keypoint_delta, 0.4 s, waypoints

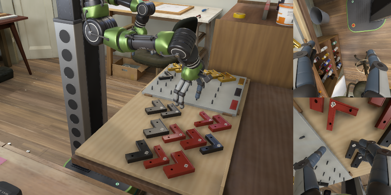R 173 453 830, 0 100 1, -75 1 -66, 83, tips 0 -50 145, 12 50 147, -12 50 146. L -5 464 1380, 19 96 -19, -76 27 59, 126, tips 0 75 145, 12 -74 147, -12 -74 147. Base. Camera 1420, 2 48 88, 100 -3 0

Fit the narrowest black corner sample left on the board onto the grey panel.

R536498337503502500496500494t500499500i500501500m500500500 L500500500 B500500500
